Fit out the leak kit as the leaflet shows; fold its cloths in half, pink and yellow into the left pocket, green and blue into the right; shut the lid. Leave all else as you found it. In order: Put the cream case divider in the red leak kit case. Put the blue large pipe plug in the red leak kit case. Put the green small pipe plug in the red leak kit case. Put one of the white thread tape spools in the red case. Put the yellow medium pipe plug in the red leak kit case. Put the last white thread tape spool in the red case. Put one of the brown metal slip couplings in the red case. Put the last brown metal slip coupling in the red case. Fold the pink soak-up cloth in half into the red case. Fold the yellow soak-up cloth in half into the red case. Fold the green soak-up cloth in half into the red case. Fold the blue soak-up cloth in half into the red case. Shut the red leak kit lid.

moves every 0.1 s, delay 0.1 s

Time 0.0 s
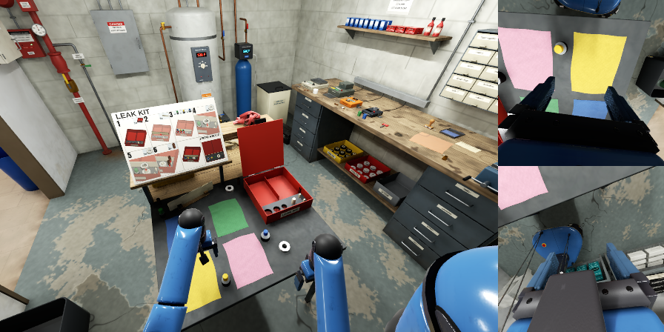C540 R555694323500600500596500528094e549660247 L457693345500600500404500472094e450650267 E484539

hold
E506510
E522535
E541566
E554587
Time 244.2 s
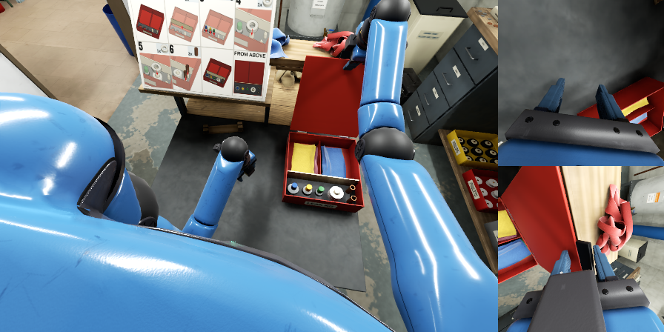C560 R587607413510582556513443581046e569587306 L498675341512597523568476570060e457653265 E526560

R499498494501500500500
R499498494
R499498494
R499498494
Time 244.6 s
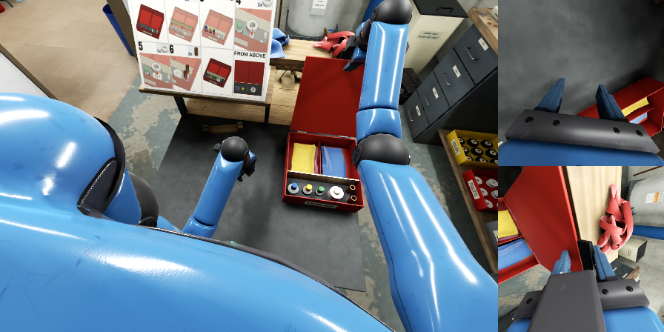C560 R586607410510582557513442580046e569591305 L498675341512597523568476570060e457653265 E526560

R499498495
R499498495
R499498494
R499498494501500500495
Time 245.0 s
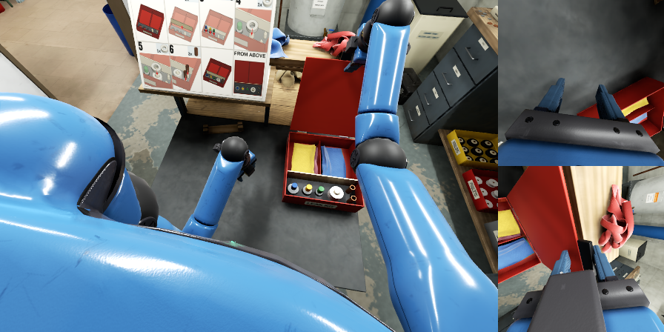C560 R586606408510581557513442580046e569593304 L498675341512597523568476570060e457653265 E526560

R499497495
R499497495
R499497495500500500505
R499499494
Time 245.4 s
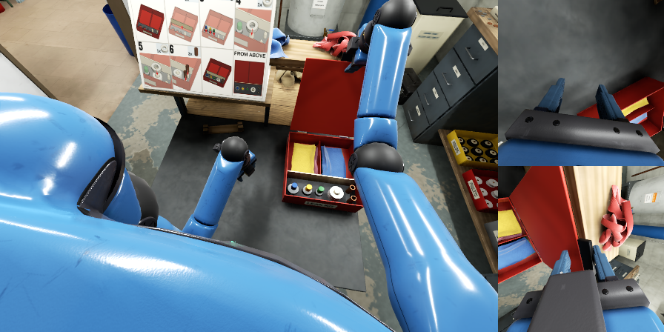C560 R585605406510581558513441580046e568596303 L498675341512597523568476570060e457653265 E526560

R499499494
R499499494
R500499495500500500500
hold
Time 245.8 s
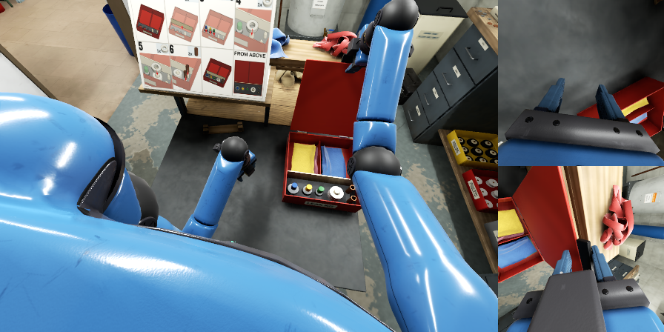C560 R585604403510581558513441580041e568598302 L498675341512597523568476570060e457653265 E526560

hold
hold
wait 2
R499497493501500500494
R498495486
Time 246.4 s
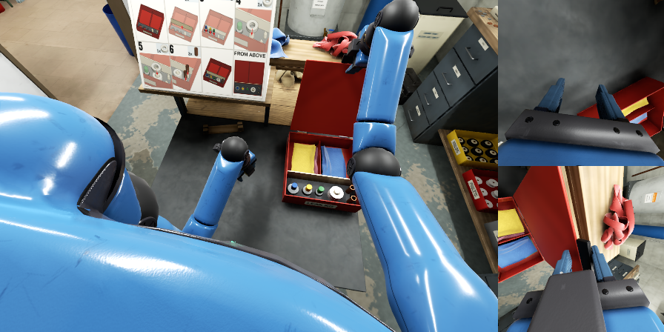C560 R585605403510581558513441580041e568598302 L498675341512597523568476570060e457653265 E526560

R498496481502500500500
R497499478502500500496
R497498475502500499500
R496498474501500499495
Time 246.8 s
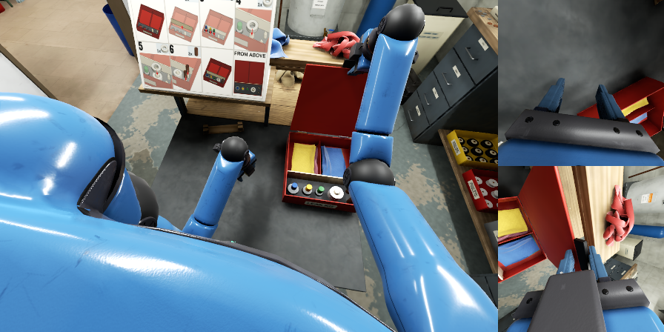C560 R584603395510579560513439578031e568606298 L498675341512597523568476570060e457653265 E526560

R495499474502500500500
R495501473502500500500
R495503472502500500500
R495503471503500500496
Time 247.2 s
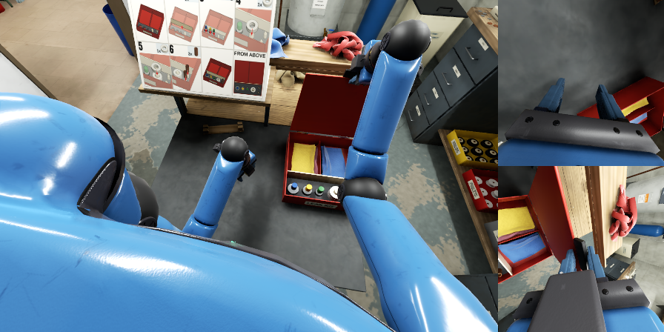C560 R582603384511577563512436576026e567615293 L498675341512597523568476570060e457653265 E526560

R495505468503500499500
R496508466503500499500
R496510466504499500500
R496511466504500500500
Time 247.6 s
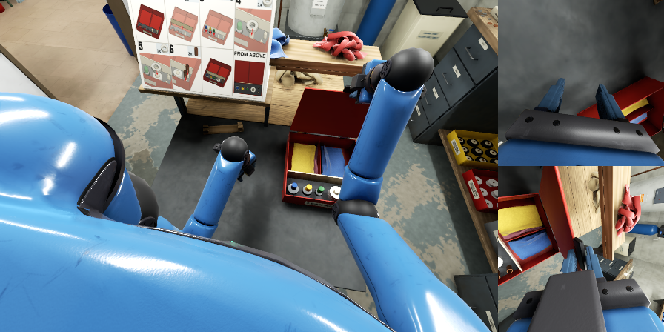C560 R580605370511573567512432573022e566626284 L498675341512597523568476570060e457653265 E526560

R495512468504500499500
R495514469504500499496
R495515470504500499500
R495516471504500499500
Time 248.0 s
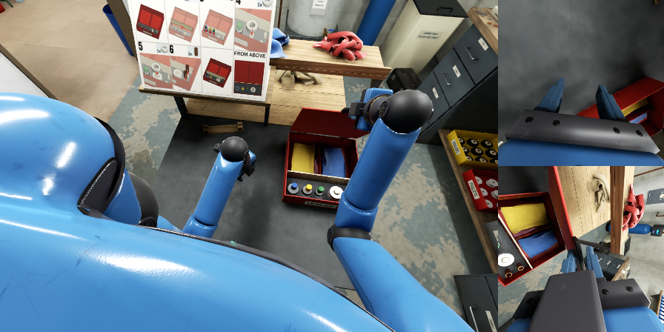C560 R578611355512569572511427568022e564637271 L498675341512597523568476570060e457653265 E526560

R495518472505500499507
R496521472505500500500
R496523472506500500500
R496523473506500499500
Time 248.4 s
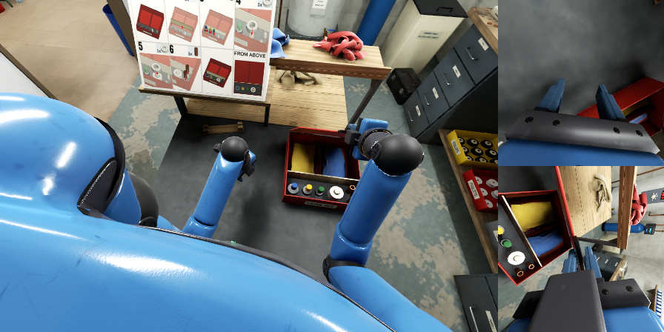C560 R576619342512563576510423563018e561647253 L498675341512597523568476570060e457653265 E526560

R496524474505500499500
R497525476505500499500
R497527477506500499500
R497528478506500499500
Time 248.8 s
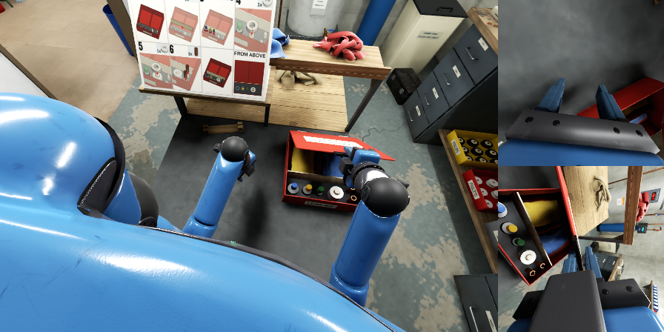C560 R574630331513556581509417556018e556653228 L498675341512597523568476570060e457653265 E526560

R496529480505500499500
R496529482505500499500
R496529484505500499500
R496528486505500499500
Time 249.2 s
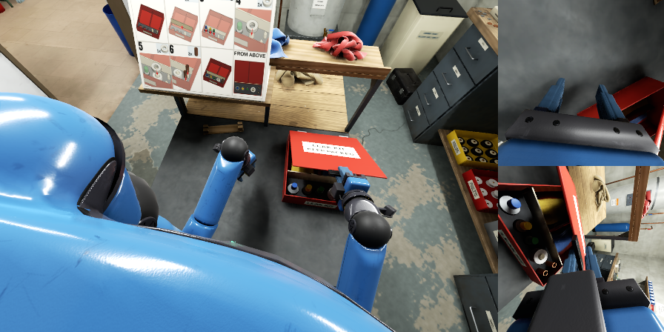C560 R573642322514549586508413549018e552652203 L498675342512597523568476570060e457653266 E526560

R496528487505500499500
R497528489504500500500
R498526491504500500500
R499524492503500499500
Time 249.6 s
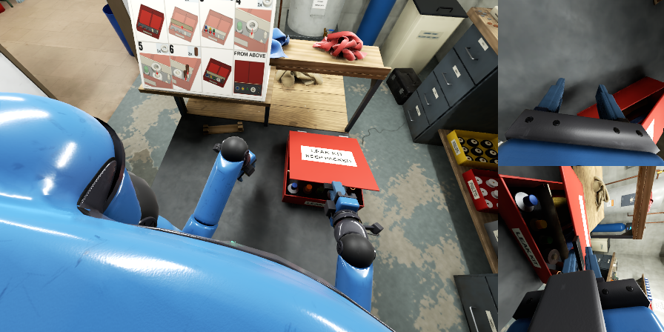C560 R571655316514543589507410543018e550647188 L498675342512597523568476570060e457653265 E526560

R499523494503500499500
R499521495
R499520496502500500500
R500519497502500500500
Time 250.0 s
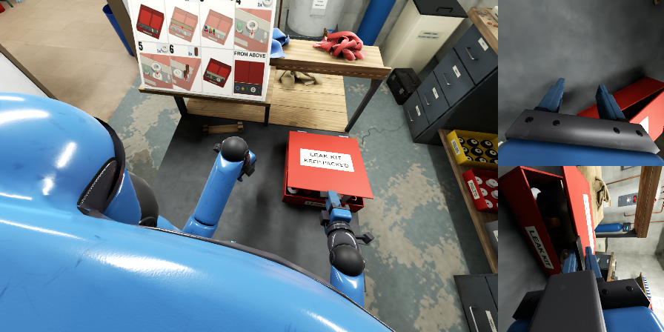C560 R571666314515539591506408539018e549645182 L498675341512597523568476570060e457653265 E526560

R500516498502500500500
R500514498
R500512498501500500500
R500510499
